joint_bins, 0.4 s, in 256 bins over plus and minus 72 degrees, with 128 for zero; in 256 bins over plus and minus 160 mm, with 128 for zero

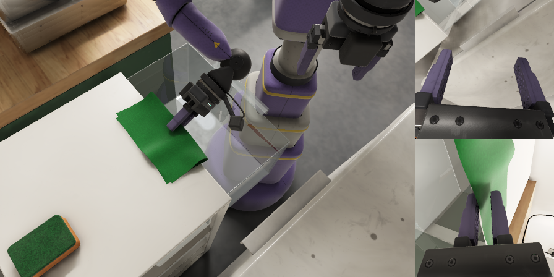R joints -6 50 -51 118 -40 -93 21, 257 -281 889, 64 -63 -43, 31 -31 90, 13. L joints 96 6 -72 102 97 -107 98, 273 -52 1135, 0 0 -100, 0 100 0, 68. Torso joints 445. Camera 559 -212 1464, -44 0 -90, -9 100 5

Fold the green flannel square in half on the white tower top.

128 128 128 129 128 127 128 0 128 128 128 128 128 128 128 255 128
